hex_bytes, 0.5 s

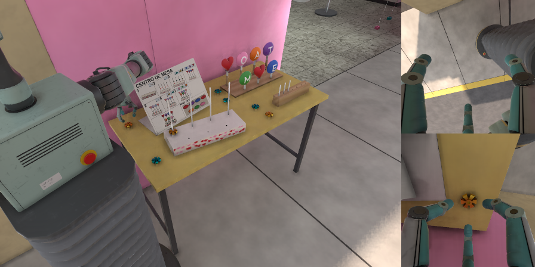R -455 914 1200, 0 100 0, -98 0 -21, 63, tips 0 -40 147, 34 20 147, -34 20 147. L -823 444 409, 0 100 0, 66 0 75, 142, tips 0 82 147, 71 -41 147, -71 -41 147. Base. Camera 988, -3 66 75, 100 4 0

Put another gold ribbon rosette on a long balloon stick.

801826A6A7E87F47BE8DE800800800800800800800800800800800800800800800000800800800800800800800800800800800800
